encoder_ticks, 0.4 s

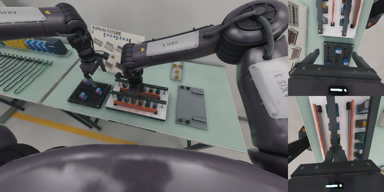R joints 109 -3 -115 88 -64 19 101, 442 71 101, 0 0 -100, 99 -16 0, 17. L joints 127 45 -133 97 -72 24 38, 508 285 178, 0 -1 -100, -99 16 0, 110. Torso joints 755. Base. Camera 126 7 603, 54 4 -84, 7 -100 0
3283,2013,734,3045,1320,2266,3192,17,3494,2556,540,3156,1230,2316,2477,110,755,0,0,2048

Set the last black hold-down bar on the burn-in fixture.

3277,2013,731,3045,1324,2260,3190,0,3494,2556,540,3156,1230,2316,2477,110,755,0,0,2048
